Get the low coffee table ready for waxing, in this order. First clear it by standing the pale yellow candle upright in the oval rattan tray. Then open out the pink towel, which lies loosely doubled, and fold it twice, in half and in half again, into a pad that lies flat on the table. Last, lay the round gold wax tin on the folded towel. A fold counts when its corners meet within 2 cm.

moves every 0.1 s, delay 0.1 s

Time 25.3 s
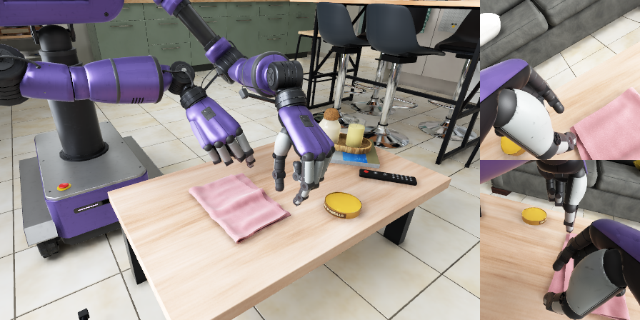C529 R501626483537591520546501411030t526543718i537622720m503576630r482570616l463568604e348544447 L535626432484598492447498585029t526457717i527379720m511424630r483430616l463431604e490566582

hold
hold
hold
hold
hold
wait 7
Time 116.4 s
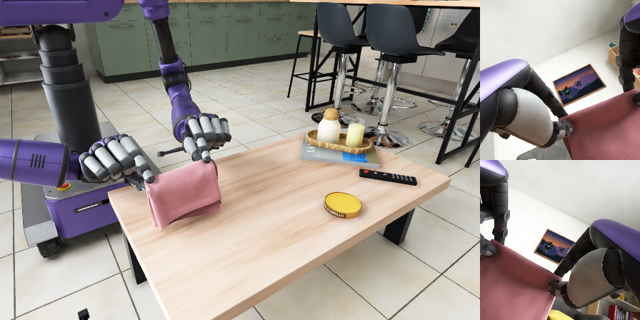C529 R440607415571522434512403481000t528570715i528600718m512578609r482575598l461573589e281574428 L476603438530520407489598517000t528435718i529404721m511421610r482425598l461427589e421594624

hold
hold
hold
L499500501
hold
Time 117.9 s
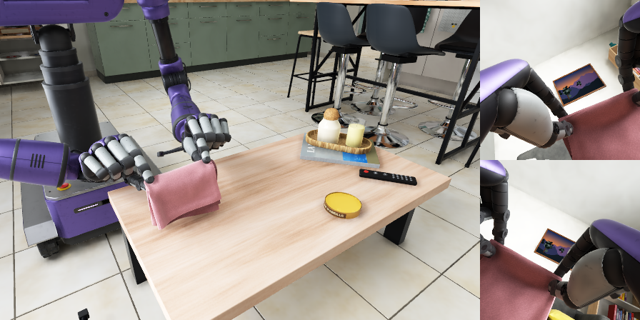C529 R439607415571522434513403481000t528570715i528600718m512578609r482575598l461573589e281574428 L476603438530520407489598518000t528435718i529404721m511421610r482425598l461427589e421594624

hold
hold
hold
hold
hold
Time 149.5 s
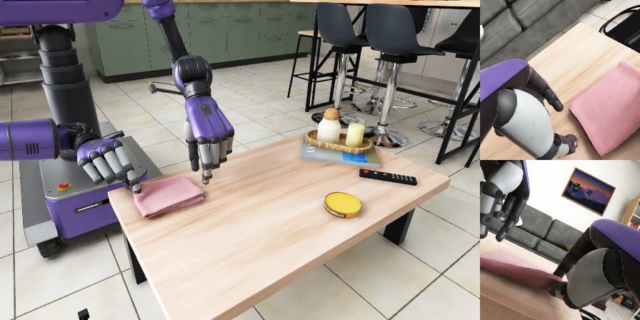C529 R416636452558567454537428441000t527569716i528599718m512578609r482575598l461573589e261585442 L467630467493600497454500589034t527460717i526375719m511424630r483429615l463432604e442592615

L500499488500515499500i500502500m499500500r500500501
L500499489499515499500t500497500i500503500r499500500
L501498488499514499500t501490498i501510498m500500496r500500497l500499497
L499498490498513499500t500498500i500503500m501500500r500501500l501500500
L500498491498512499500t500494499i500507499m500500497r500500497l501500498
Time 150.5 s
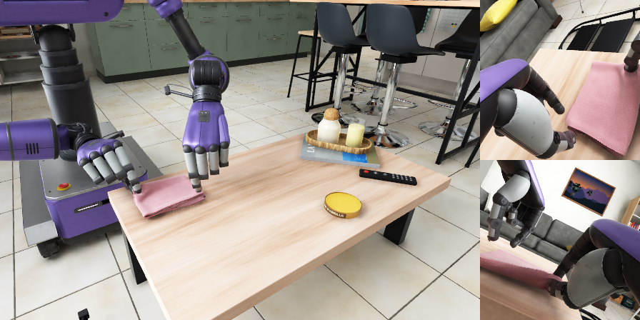C529 R416636452558567454537428441000t527569716i528599718m512578609r482575598l461573589e261585442 L467630456499600501501499600025t526455717i527382720m511424630r483430616l462431604e466583606

L500509497499505500500
L500512499
L499511500
L499509501
L500506500
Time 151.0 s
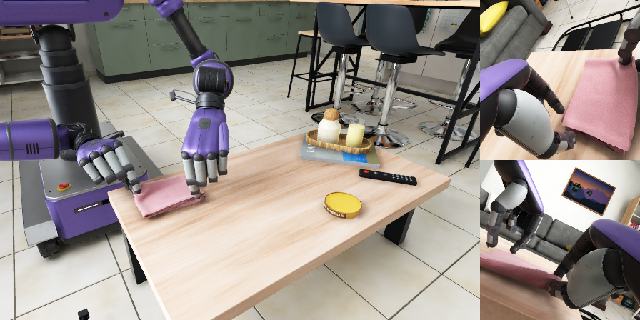C529 R416636452558567454537428441000t527569716i528599718m512578609r482575598l461573589e261585442 L467635454500600500510500600026t526455717i527381720m511424630r483430616l462431604e468582606

L500503501
hold
hold
hold
hold
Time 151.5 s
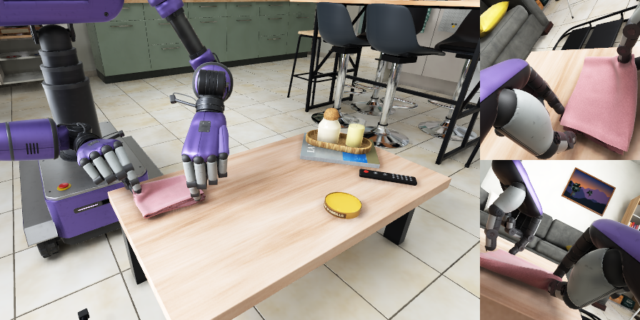C529 R416636452558567454537428441000t527569716i528599718m512578609r482575598l461573589e261585442 L467637454500600499509501600026t526455717i527381720m511424630r483430616l462431604e467583607

Lt500495500i499505500
Lt500488500i500512500
L499500500t500488500i501513500
Lt500489500i501512500
Lt500497500
Lt500497500
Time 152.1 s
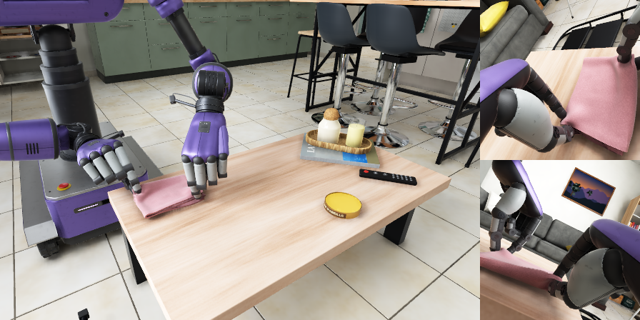C529 R416636452558567454537428441000t527569716i528599718m512578609r482575598l461573589e261585442 L467637454500600500509500600004t526441718i527396720m511424630r483430616l462431604e467583606

Lt500501500i500503499
Lt500496499i501506498m500500498r500500498l501500498
Lt501493498i502509497m500501494r500500495l501499495
Lt501492498i502508498r500500495
Lm500500494r500500495l501499496
L500499500i500503499m500500494r500499495l501499496
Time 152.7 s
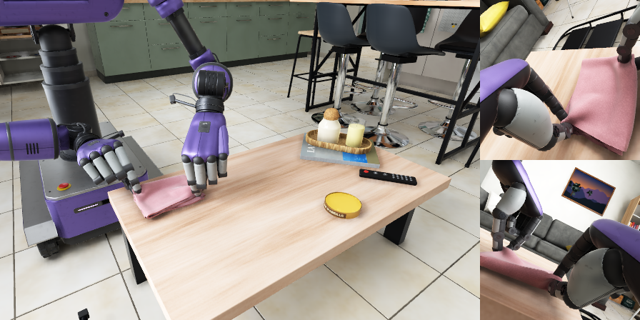C529 R416636452558567454537428441000t527569716i528599718m512578609r482575598l461573589e261585442 L467637454500600499509501600000t527435716i529406718m511425625r483430611l463431600e467583606

Li500503499m500500494r500499495l501499496
Lt500498500i500501500m500500495r500499495l501499496
L499500500t499500500i500500501m500500495r499499495l500499496
Lt500501500i500499500m500499496r499498497
Li500499500m500498499r499498500l500501500
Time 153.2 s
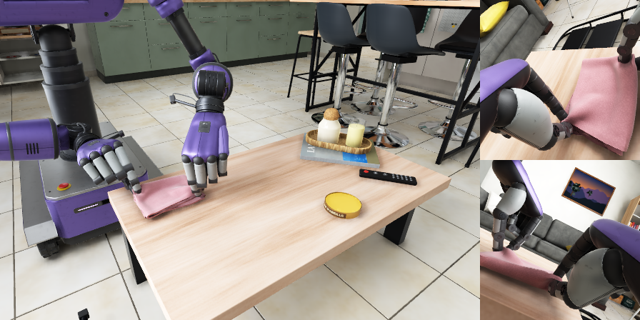C529 R416636452558567454537428441000t527569716i528599718m512578609r482575598l461573589e261585442 L467637454500600499509501600000t527435717i529405718m512424616r483429603l463429593e467583606

L500499500t500500501i499499501m500499503r500499503l501501503
Lt500501501i499499501m500500506r500500504l501501504
Lm499501506r500501505l501501504
Lt500499500m499501505r500501504l501501504
Lm500500504r500501504l501501503
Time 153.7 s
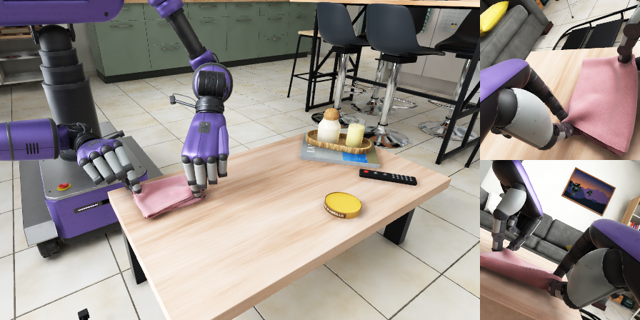C529 R416636452558567454537428441000t527569716i528599718m512578609r482575598l461573589e261585442 L467638454500600500509500600000t527437717i528404719m511423621r483428607l462430597e467583606

Lm500500504r500501503l501501503
Lt499500500r500500503
Lm500500502l500500502
Lm500500502
L500499499
L501499497r500501501
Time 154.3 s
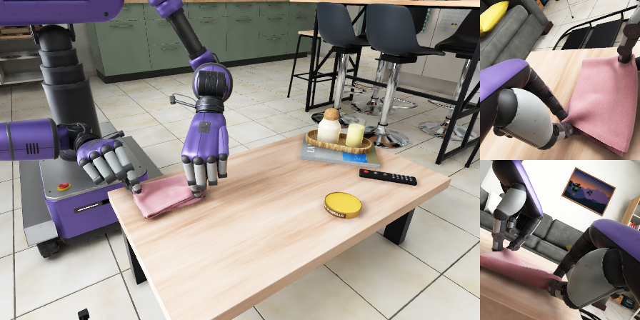C529 R416636452558567454537428441000t527569716i528599718m512578609r482575598l461573589e261585442 L467638454500600500509501600000t526436717i528404719m511424627r483429612l462431602e467583606

L501499496l501500501
L501499495
L501498495
L501498496
L501499498m500500501
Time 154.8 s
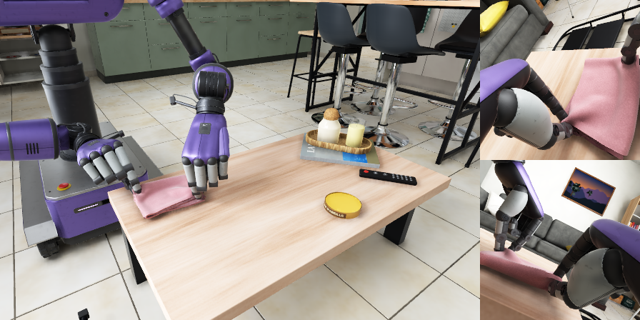C529 R416636452558567454537428441000t527569716i528599718m512578609r482575598l461573589e261585442 L467638451500600500509500600000t526437717i528404719m511424627r483430614l463431603e467583604

hold
hold
hold
L499497500t500501500i500499500
L499496500t500507500i499493501r500500501
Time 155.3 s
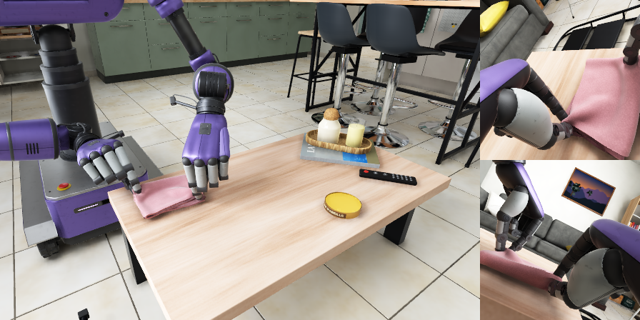C529 R416636452558567454537428441000t527569716i528599718m512578609r482575598l461573589e261585442 L468637451500600500509500600000t526437717i528404719m511424628r483430614l463431603e467583603

L500496500t500515500i498482501m500500501r500500502l500500501
L500497501t500519500i499485499m500500502l500500502
Li499482499
Li499488500
L500499501
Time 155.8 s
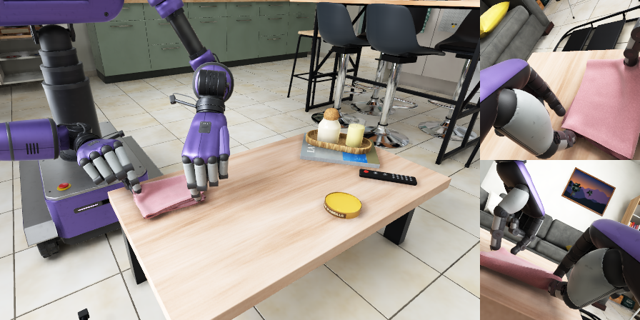C529 R416636452558567454537428441000t527569716i528599718m512578609r482575598l461573589e261585442 L468636451500600499509501600021t526454718i527388719m511424630r483430615l463431604e467583603

L500499502
hold
L500500501t501501500
L500501501
L500501501
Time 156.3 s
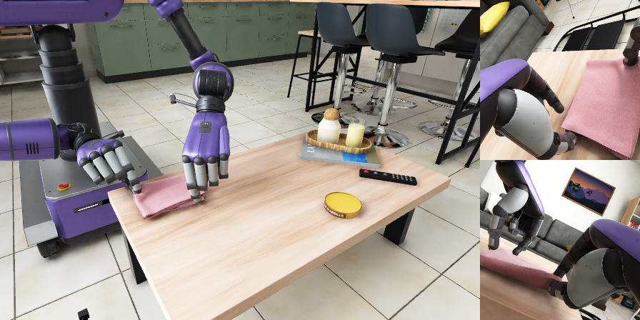C529 R416636452558567454537428441000t527569716i528599718m512578609r482575598l461573589e261585442 L468636451500600499509501600030t526458717i527378719m511424630r483430616l463431605e467583603

L500501501
hold
L499500501
hold
hold
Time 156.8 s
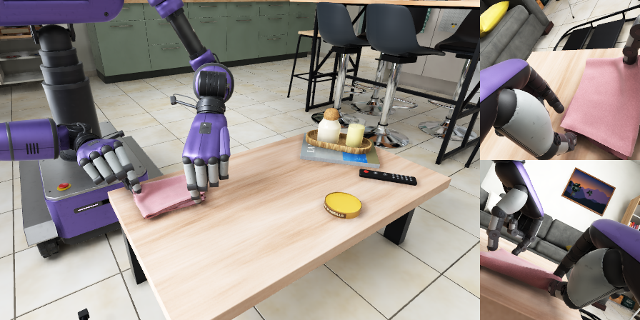C529 R416636452558567454537428441000t527569716i528599718m512578609r482575598l461573589e261585442 L468637451500600500509500600031t526458717i527378719m511424630r483430616l463431605e467583604

hold
L500499501t500495500i500505500
L500500502499500500500
L499501503i500505500
L499501504t500499500i500502500l501500499
L499501502t500496499i500505499m500500497r500500497l501500497
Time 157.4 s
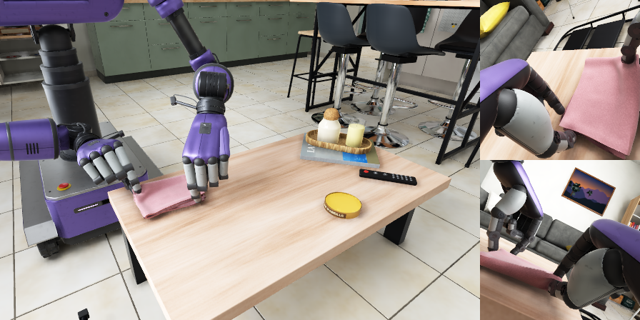C529 R416636452558567454537428441000t527569716i528599718m512578609r482575598l461573589e261585442 L467638452500600499509501600024t527454717i527383720m511424630r483430616l463431605e467583605

L499501501t499500500i500502500m499500500r499500500l501500500
L499501501t500496499i500505499m500500498r499500498l500500499
Lt500493499i500508498m500500494r500500495l500500496
Lt501491499i501509498l501499496
Lt500495499i500505499m500500494r500500495l501499496
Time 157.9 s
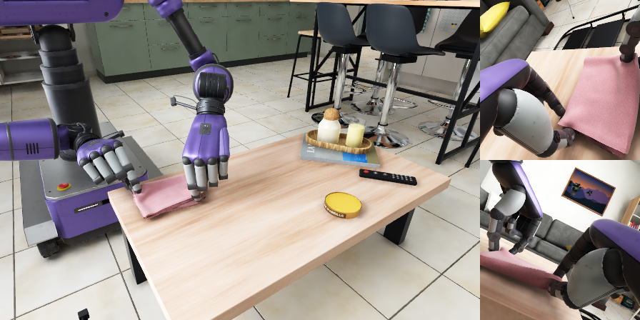C529 R416636452558567454537428441000t527569716i528599718m512578609r482575598l461573589e261585442 L467638452500600499509501600013t527447716i527391718m511424624r483430611l463431600e467583606

Lt500499500i500501500m500500495r500499495l501499496
Lt500502501i499498501m500500495r500499495l501499496
Lt500500501i499500500m500500495r500499495l500499496
L500498500t500495499i500505499m500499495r499499496l500499496
Lt500492498i501507498m500499496r499499496l500499496
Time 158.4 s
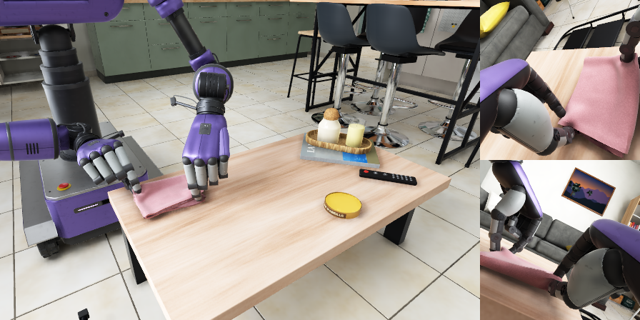C529 R416636452558567454537428441000t527569716i528599718m512578609r482575598l461573589e261585442 L467638452500600499509501600010t527445717i527394718m511424616r483429603l463429594e467583606

L500497500i501506499m500499496r499498497l500499497
L499497501m500498497r500498498l500499497
L500497501t500498500r500498498l500499498
Lt500498500i500502500m500499499r500498498
L500498500t500498500i500503500r499497498
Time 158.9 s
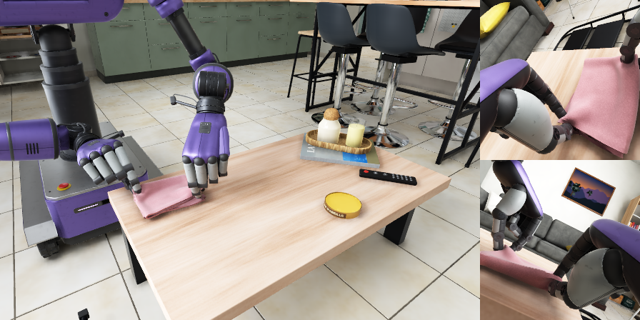C529 R416636452558567454537428441000t527569716i528599718m512578609r482575598l461573589e261585442 L468637452500600499509501600001t527437715i528400717m512421610r483427599l461427589e467583606

Lt500498500
L499497500t500497500i500503500
Lt500497500i500504500
Lt500497499i500504499
Lt500496500i501505499
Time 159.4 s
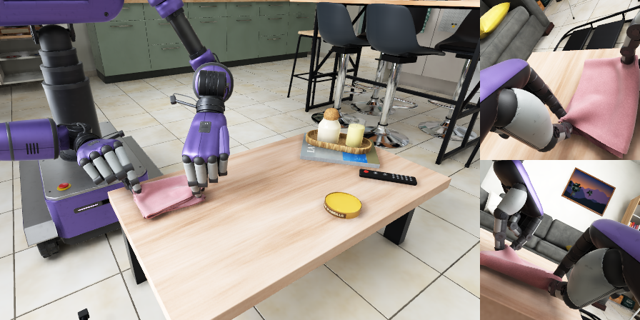C529 R416636452558567454537428441000t527569716i528599718m512578609r482575598l461573589e261585442 L467637452500600499509501600000t527435715i528403718m512421610r482425598l461427589e467583605

hold
Lt500496499
Lt500495499i500506499
L500497500
L500493499i501506498
L501490498i501505499
L502489497t500497499i501503499
L502491495t500498500i500502500
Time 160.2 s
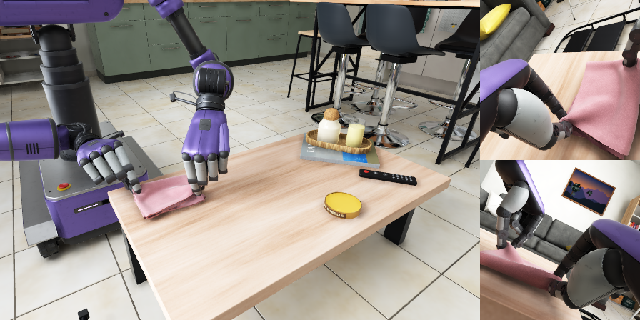C529 R416636452558567454537428441000t527569716i528599718m512578609r482575598l461573589e261585442 L468634452500600498509502600000t527434716i529404718m512421610r482425598l461427589e468582605

L502494494t500499500i500501500m500500501r500500501l501500501
L502498493t499500500i499500500m500501504r500501503l502501503
L503503494m499502506r500502505l502502505
L502505495m499502507r500502506l502502506
L501506497t500501500i500499500m500501507r500502506l501502505
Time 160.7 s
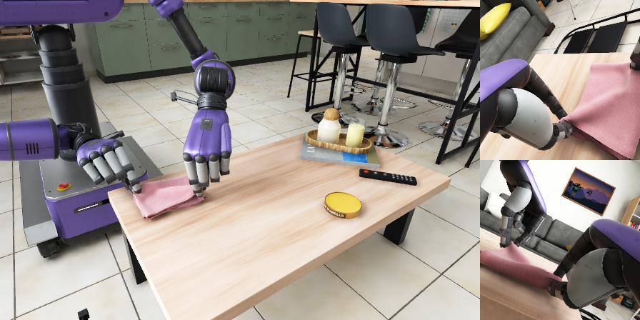C529 R416636452558567454537428441000t527569716i528599718m512578609r482575598l461573589e261585442 L469634448500600499509501600000t526435717i528403719m511423615r482426602l462429593e469582601

L500505499m500500506r500502505l501501505
Lm500500505r500501504l501501504
L499500501m500500504r500501504
Lt500498500i500501500r500500502
Li500502500m500500499r500500499l500500499
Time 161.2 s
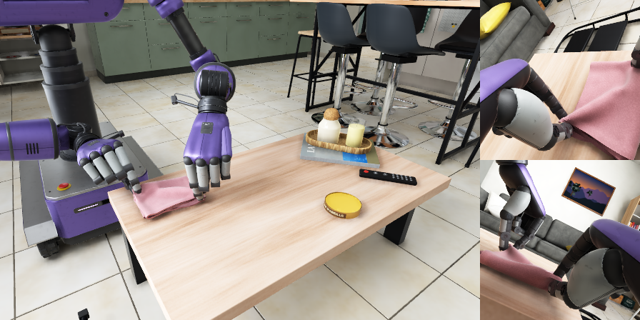C529 R416636452558567454537428441000t527569716i528599718m512578609r482575598l461573589e261585442 L469636448500600499509501600000t526437717i528401719m511424624r483429610l463431600e468582600

Lr500500498
L500499500t500501500i500499500
L500501500t500510501i499489501m500500502r500500502l501500502
L500502500t500521501i499482501m499500504r500500504l501500503
L500502501t500523500i499482500l500500503
Li499482500m500500504r500500504l500500503
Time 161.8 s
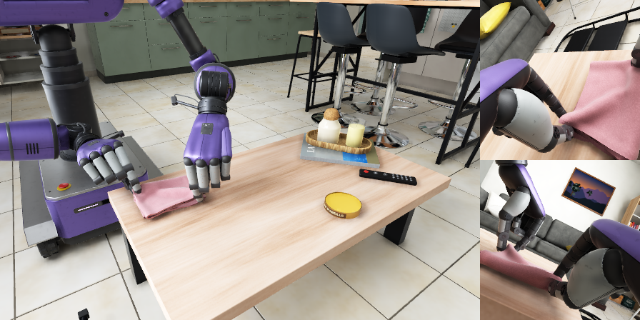C529 R416636452558567454537428441000t527569716i528599718m512578609r482575598l461573589e261585442 L469636447500600499509501600012t526446718i528392720m511424625r483429611l463431601e468582600

Lm500500503r500501503
L500498500m500500503l501501502
L500496500
L500493501
L500490503
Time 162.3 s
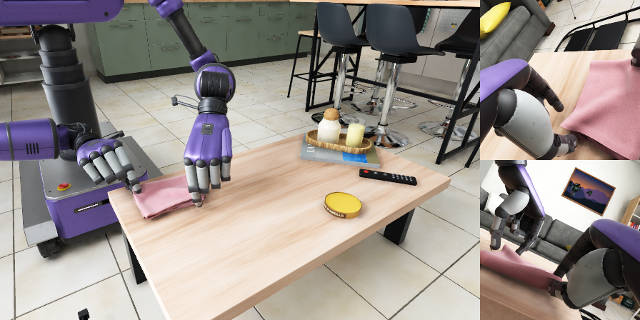C529 R416636452558567454537428441000t527569716i528599718m512578609r482575598l461573589e261585442 L469636448500600499509501600036t526462717i527374720m511424630r483430615l463432604e468582601

L501488505500499500500
L501487509500497500500
L502488512500495500500e495502503
L501489515500494500500e493504505
L501492515501493500500
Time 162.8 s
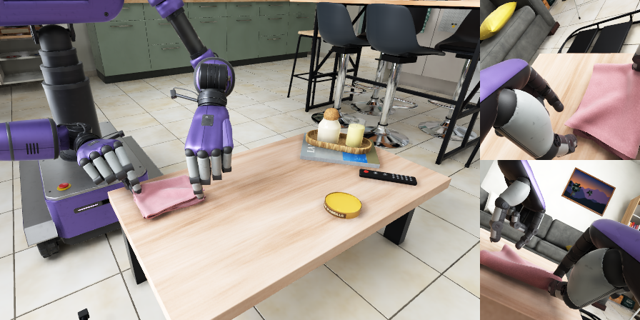C529 R416636452558567454537428441000t527569716i528599718m512578609r482575598l461573589e261585442 L470630451500600498505502600036t526462717i527374720m511424630r483430616l463432604e468582604

L501496513502494500500
L501498509501495500500
hold
hold
hold
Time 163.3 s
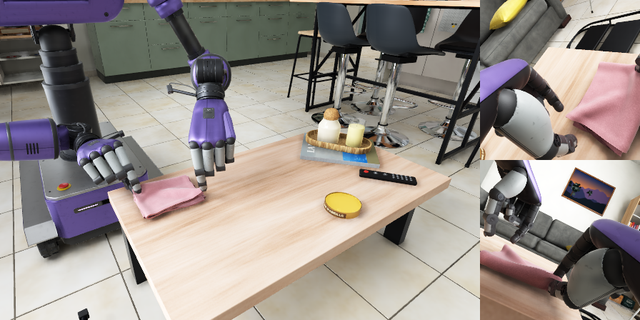C529 R416636452558567454537428441000t527569716i528599718m512578609r482575598l461573589e261585442 L471628456500600497494503600036t526462717i527374720m511424630r483430616l463432604e464584609

L499498501502497500500t500494500i499506499
L498497502502494501500
L497497502502490501500t500495500i499506500
L497498502503487501500t500495500i500504500
L496497503504484502500i500505500
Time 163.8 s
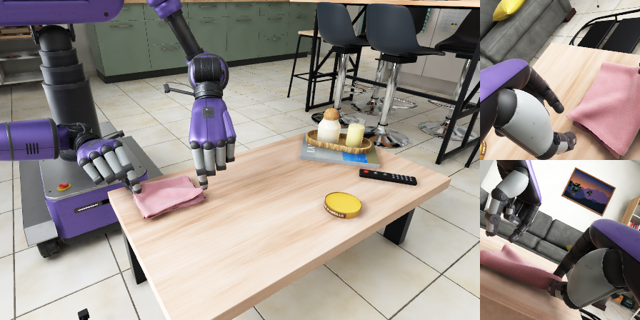C529 R416636452558567454537428441000t527569716i528599718m512578609r482575598l461573589e261585442 L470628457498600500486500599028t526456717i526379719m511424630r483430616l463432604e461585607

L496496503504483503500i500503500m500500499l500500499
L496496503504482503500t501495499i501506499m500500496r500499496l500499497
L496498503504482502500t500499500i500502500m499500500r499500500l501500500
L495499503504482502500t501496499i501505499m499500499r500500498l501500499
L495499502504483503500t500501500i500501500m499500502r500500502l500500502
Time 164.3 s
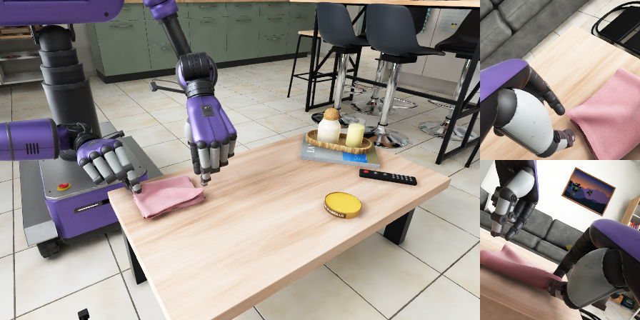C529 R416636452558567454537428441000t527569716i528599718m512578609r482575598l461573589e261585442 L468626459491600504455493589019t526450717i527385719m511424628r483429613l463431603e449591601

L495500502503484503500t500502501i500499500l500500501
L495501502503485502500
L495502503503486502500
L495502502502487502500m499500501e495500485
L496502502502489502500e507497490
